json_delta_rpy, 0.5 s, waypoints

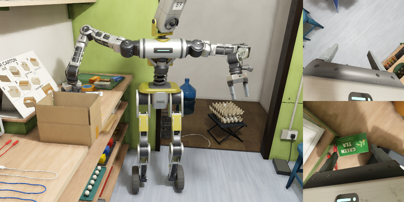R 73 -601 50, -23 -20 -95, -66 75 0, 101. L 407 399 179, 38 17 -91, 42 -91 1, 90. Base. Camera 1659 -185 675, -92 7 -38, 7 100 1

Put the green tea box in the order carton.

{"right": {"position": {"x": -3.2, "y": -3.6, "z": -17.4}, "rotation": {"roll": -0.1, "pitch": -0.1, "yaw": 0.0}}, "left": {"position": {"x": 0.0, "y": 0.0, "z": -0.1}}}
